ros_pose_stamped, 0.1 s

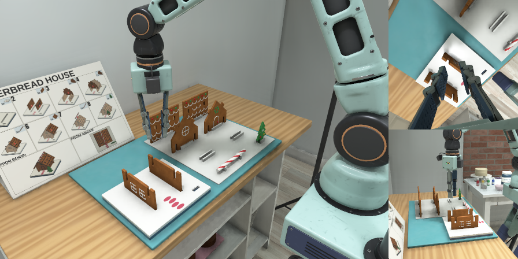R 493 145 176, 1 0 -100, -59 -81 0, 28. Base. Camera -48 572 579, 59 -63 -51, -74 -68 -2
pose: {position: {x: 0.4926, y: 0.1451, z: 0.1760}, orientation: {x: -0.951, y: 0.309, z: -0.003, w: 0.002}}
gripper: {position: 0.0280}
base: {forward: 0.0000, left: 0.0000, turn_left: 0.000}

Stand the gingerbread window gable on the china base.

pose: {position: {x: 0.5036, y: 0.1164, z: 0.1812}, orientation: {x: -0.922, y: 0.386, z: -0.002, w: 0.000}}
base: {forward: -0.0002, left: -0.0002, turn_left: 0.000}
